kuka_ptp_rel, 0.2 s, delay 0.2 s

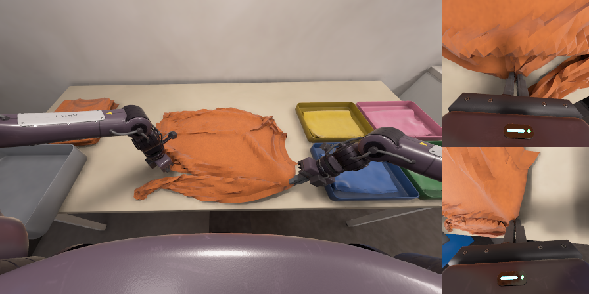R joints 101 84 -125 117 -54 14 -44, 357 -284 45, 0 47 -88, -25 -85 -45, 2. L joints 95 50 -120 107 -62 -5 100, 434 222 14, 2 -1 -100, -71 -71 -1, 5. Torso joints 711. Base. Head 0 55. Camera 123 -16 614, 57 1 -82, 0 -100 -1

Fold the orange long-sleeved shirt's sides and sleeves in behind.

R: PTP_REL {A1 0.02, A2 0.16, A3 0.00, A4 0.13, A5 -0.04, A6 -0.07, A7 -0.06}
R: GRIP(0.0)
L: PTP_REL {A1 0.83, A2 0.67, A3 0.39, A4 0.81, A5 -0.93, A6 0.35, A7 0.15}
L: GRIP(6.7)
